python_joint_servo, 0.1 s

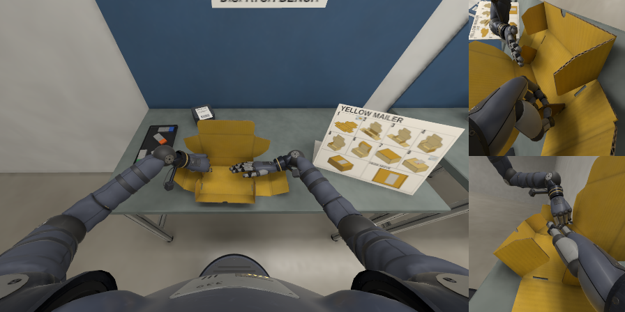R joints 27 23 -32 70 101 -80 -62, 457 -69 30, -39 49 -78, 25 87 42, 29, tips 55 104 74, 26 143 97, 4 153 102, -18 145 97, -40 123 85. L joints 31 41 -46 100 64 -56 -63, 524 144 39, 41 5 -91, 1 100 6, 0, tips 18 -37 106, 19 -51 108, 7 -45 63, -10 -43 56, -22 -42 51. Torso joints 791. Base. Head 0 52. Camera 124 0 647, 62 0 -78, 0 -100 0
right.servo_j([0.478, 0.401, -0.556, 1.215, 1.769, -1.395, -1.078])
right.gripper.move(0.029)
right.move_thumb(0.055, 0.104, 0.074)
right.move_index(0.026, 0.143, 0.097)
right.move_middle(0.004, 0.153, 0.102)
right.move_ring(-0.018, 0.145, 0.097)
right.move_little(-0.040, 0.123, 0.085)
left.servo_j([0.533, 0.708, -0.810, 1.738, 1.121, -0.969, -1.100])
left.gripper.move(0.000)
left.move_thumb(0.018, -0.037, 0.106)
left.move_index(0.019, -0.051, 0.108)
left.move_middle(0.007, -0.045, 0.063)
left.move_ring(-0.010, -0.043, 0.056)
left.move_little(-0.022, -0.042, 0.051)
torso.move(0.791)
base.move(0.000, 0.000, 0.000)
head.move(-0.001, 0.899)

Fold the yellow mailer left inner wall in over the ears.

right.servo_j([0.483, 0.381, -0.564, 1.169, 1.760, -1.394, -1.099])
right.move_thumb(0.056, 0.104, 0.074)
right.move_ring(-0.018, 0.145, 0.098)
right.move_little(-0.040, 0.123, 0.084)
left.servo_j([0.536, 0.701, -0.814, 1.718, 1.124, -0.970, -1.109])
left.gripper.move(0.001)
left.move_thumb(0.019, -0.055, 0.094)
left.move_index(0.024, -0.033, 0.095)
left.move_ring(-0.010, -0.042, 0.056)
